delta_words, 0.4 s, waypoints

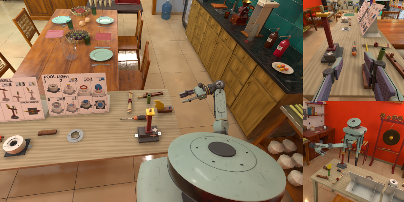R 275 814 800, -92 38 -14, -15 0 99, 44. Base. Camera 1020, 5 73 68, 100 -7 0

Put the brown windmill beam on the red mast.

R right 0 tipaway 0 B549429500
